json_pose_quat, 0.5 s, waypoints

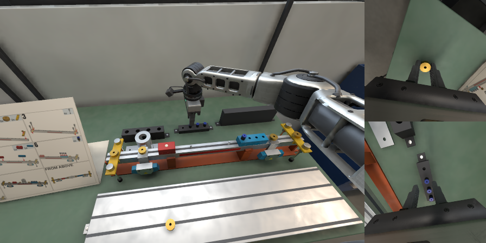R 543 -99 76, 0 0 -100, 100 -1 0, 34. L 188 564 13, 0 0 -100, 97 25 0, 25. Base. Head -7 46. Camera 120 -10 506, 69 -8 -72, -12 -99 0
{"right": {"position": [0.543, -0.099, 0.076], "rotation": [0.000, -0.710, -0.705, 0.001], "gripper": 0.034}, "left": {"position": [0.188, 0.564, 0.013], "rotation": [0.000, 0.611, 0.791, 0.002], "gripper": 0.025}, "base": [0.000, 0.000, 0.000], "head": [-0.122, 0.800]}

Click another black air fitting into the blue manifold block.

{"right": {"position": [0.548, -0.098, 0.035], "rotation": [-0.003, -0.709, -0.705, -0.002]}, "left": {"gripper": 0.000}}
